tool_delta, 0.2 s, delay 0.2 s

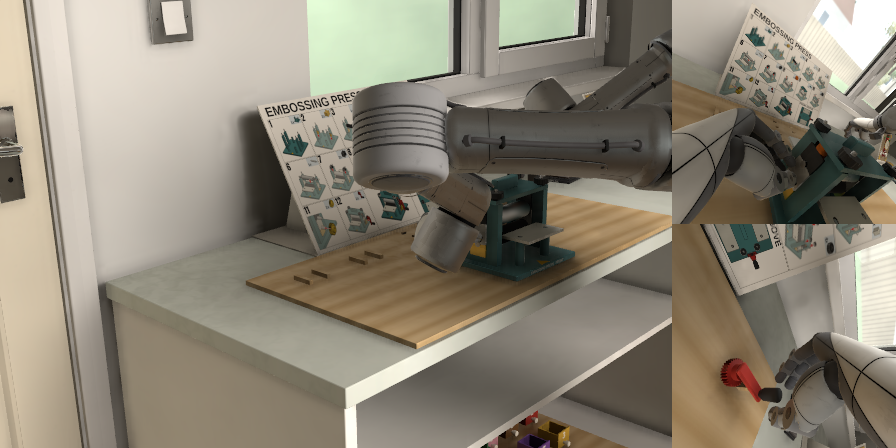R 404 447 1827, 44 79 43, -69 0 72, 32, tips 15 27 134, 26 75 136, 7 75 136, -11 43 72. L 208 448 1391, 68 37 63, 68 0 -73, 5, tips 17 -40 134, 25 -61 136, 7 -61 135, -11 -43 71. Base. Camera 1281, -1 29 96, 100 3 0

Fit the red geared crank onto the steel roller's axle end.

R508499510500500500501t500499500i500501500m500500500r500501499 L502501505499500500503t500500500i502494501m500500500r500500500 B500500500
